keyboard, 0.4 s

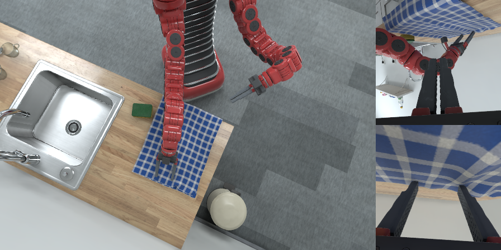R -112 1122 -36, -18 62 -77, 97 0 -23, 64. L 198 1002 299, -82 37 -43, 46 0 -89, 4. Camera 1138, 0 98 18, 100 0 0

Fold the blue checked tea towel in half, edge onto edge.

R> a8 s19 L> z3
